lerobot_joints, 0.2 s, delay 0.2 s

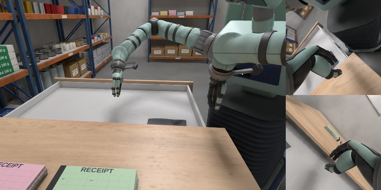R joints -39 108 47 101 -25 32 95, 579 -376 683, 21 21 -95, 68 67 30, 22, tips 13 22 104, 18 57 105, 3 57 105. L joints 128 50 -83 116 -84 77 112, 440 -1 726, 16 16 -97, 69 69 23, 23, tips 13 -22 104, 18 -57 105, 4 -57 105. Torso joints 8. Camera 951 239 993, -59 -70 -41, -77 64 0
{"right_j1.pos": -38.9, "right_j2.pos": 107.5, "right_j3.pos": 46.9, "right_j4.pos": 101.3, "right_j5.pos": -25.4, "right_j6.pos": 31.9, "right_j7.pos": 94.6, "right_grip.pos": 28, "right_thumb_x.pos": 12.6, "right_thumb_y.pos": 22.0, "right_thumb_z.pos": 104.4, "right_index_x.pos": 17.8, "right_index_y.pos": 56.9, "right_index_z.pos": 105.2, "right_middle_x.pos": 3.2, "right_middle_y.pos": 57.0, "right_middle_z.pos": 105.0, "left_j1.pos": 127.8, "left_j2.pos": 50.2, "left_j3.pos": -82.7, "left_j4.pos": 116.3, "left_j5.pos": -83.9, "left_j6.pos": 76.9, "left_j7.pos": 111.8, "left_grip.pos": 28, "left_thumb_x.pos": 12.5, "left_thumb_y.pos": -21.7, "left_thumb_z.pos": 104.4, "left_index_x.pos": 17.8, "left_index_y.pos": -57.2, "left_index_z.pos": 104.9, "left_middle_x.pos": 3.8, "left_middle_y.pos": -57.2, "left_middle_z.pos": 105.0, "t1.pos": 8.0}

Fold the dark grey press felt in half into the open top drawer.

{"right_j1.pos": -38.0, "right_j2.pos": 108.1, "right_j3.pos": 46.9, "right_j4.pos": 99.3, "right_j5.pos": -24.6, "right_j6.pos": 33.8, "right_j7.pos": 93.6, "right_grip.pos": 28, "right_thumb_x.pos": 12.6, "right_thumb_y.pos": 22.1, "right_thumb_z.pos": 104.4, "right_index_x.pos": 17.8, "right_index_y.pos": 56.9, "right_index_z.pos": 105.2, "right_middle_x.pos": 3.3, "right_middle_y.pos": 57.2, "right_middle_z.pos": 105.4, "left_j1.pos": 128.5, "left_j2.pos": 52.8, "left_j3.pos": -82.4, "left_j4.pos": 116.1, "left_j5.pos": -82.7, "left_j6.pos": 79.4, "left_j7.pos": 108.5, "left_grip.pos": 29, "left_thumb_x.pos": 12.7, "left_thumb_y.pos": -21.4, "left_thumb_z.pos": 104.4, "left_index_x.pos": 17.7, "left_index_y.pos": -57.2, "left_index_z.pos": 104.9, "left_middle_x.pos": 3.8, "left_middle_y.pos": -57.2, "left_middle_z.pos": 104.9, "t1.pos": 7.9}
